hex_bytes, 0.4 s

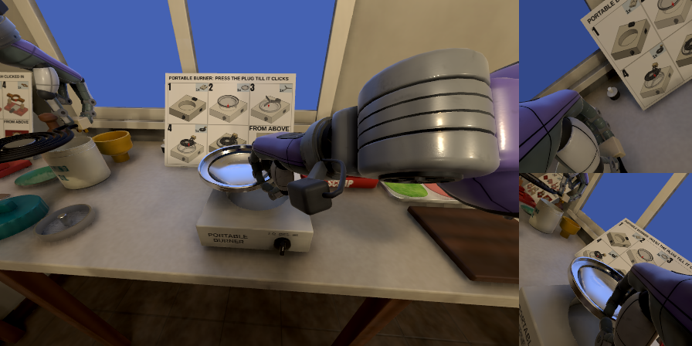R 7 189 247, -17 94 28, -51 -33 79, 0, tips 18 38 106, 19 53 106, 7 44 63, -10 42 56. L -402 105 384, -1 99 -14, -7 -14 -99, 19, tips 15 -30 124, 23 -64 125, 7 -64 124, -10 -43 56. Base. Head 3 33. Camera 297, 0 54 84, 100 0 0

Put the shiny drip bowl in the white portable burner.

6C86D187D800800800FFF800800800800800800800800800800800800800800800800800800F49800800800800800800800800800800800800800800800800800
